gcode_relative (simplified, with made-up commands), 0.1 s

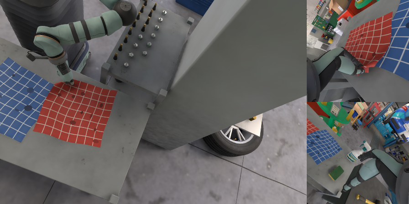R 404 23 1200, 0 0 -100, 100 0 0, 81, tips 13 -10 103, 18 89 104, 3 90 105. L 453 400 916, -7 -3 -100, -48 -88 6, 0, tips 11 -29 106, 15 -40 105, 4 -40 106. Camera 775 655 1765, -43 12 -90, -33 90 27

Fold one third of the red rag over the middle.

T2 G91 G1 X1.7 Y7.1 Z5.6 A-3.6 B-0.6 C1.1 S0.0
T2 M100 (thumb) -0.1 1.5 0.5
T2 M100 (index) 0.1 -1.0 0.5
